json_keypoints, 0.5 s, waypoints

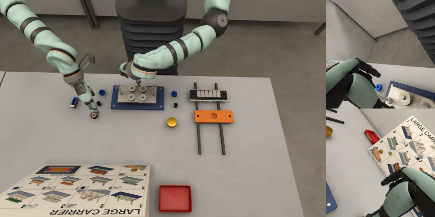R 511 -209 120, -1 9 -100, 93 36 2, 50, tips 13 -3 105, 12 82 105, 5 36 62. L 405 -78 136, 0 0 -100, 56 83 -1, 50, tips 13 3 104, 12 -82 105, 5 -37 62. Base. Camera 814 40 792, -39 2 -92, -1 100 3
{"right": {"points": [512.2, -220.1, 239.2, 478.1, -221.5, 118.9, 543.5, -196.3, 120.5], "thumb": [13.0, -3.5, 104.7], "index": [12.3, 82.3, 105.3], "middle": [5.4, 36.1, 61.8]}, "left": {"points": [405.9, -77.7, 256.4, 424.8, -49.2, 136.2, 385.9, -107.3, 136.6], "thumb": [12.9, 3.3, 104.2], "index": [12.1, -81.7, 105.4], "middle": [5.3, -36.7, 62.0]}, "base": [0.0, 0.0, 0.000]}

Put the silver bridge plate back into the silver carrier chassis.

{"right": {"points": [479.9, -108.5, 275.0, 441.6, -80.6, 159.3, 509.6, -64.0, 162.0], "thumb": [13.1, -3.4, 104.7], "index": [12.4, 81.8, 105.3], "middle": [5.4, 36.5, 61.7]}, "left": {"points": [419.7, 27.7, 276.2, 418.7, 52.2, 153.7, 396.8, -13.8, 160.6], "thumb": [12.8, 3.2, 104.2], "index": [12.2, -81.9, 105.4], "middle": [5.4, -36.7, 61.6]}, "base": [0.0, 0.1, 0.000]}
